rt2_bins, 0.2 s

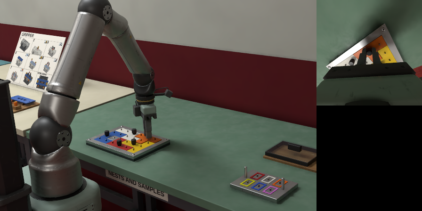R 504 93 38, 0 0 -100, -50 -87 0, 17. Camera -665 -1121 695, 68 67 -31, 69 -72 -6

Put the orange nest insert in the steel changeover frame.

0 128 128 126 128 128 128 255
